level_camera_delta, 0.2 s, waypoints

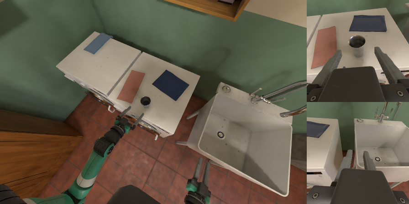R 240 559 -94, 52 41 75, 82 0 -57, 26. L -105 589 166, 42 50 76, 87 0 -49, 80. Base. Camera 765, 0 93 36, 100 0 0

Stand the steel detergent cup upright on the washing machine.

R500524500 L500524500 B500500500
